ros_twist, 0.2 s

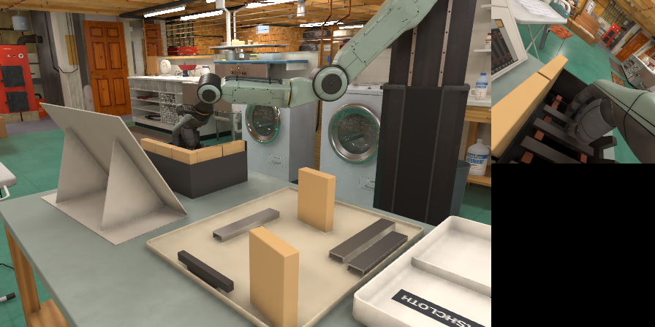R 364 -664 55, 4 1 -100, -37 -93 -3, 8, tips 19 42 148, 33 67 150, 7 70 150, -14 52 67. Base. Camera 1277 37 370, -85 -45 -28, -46 89 -2

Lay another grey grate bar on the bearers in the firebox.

twist: {linear: {x: -0.001, y: 0.000, z: -0.009}, angular: {x: 0.00, y: 0.00, z: 0.00}}
gripper: {position: 0.000}
thumb: {thumb_x: 0.000, thumb_y: 0.000, thumb_z: 0.000}
index: {index_x: 0.000, index_y: 0.000, index_z: 0.000}
middle: {middle_x: 0.000, middle_y: 0.000, middle_z: 0.000}
ring: {ring_x: 0.000, ring_y: 0.000, ring_z: 0.000}
cmd_vel: {linear: {x: 0.000, y: 0.000}, angular: {z: 0.00}}
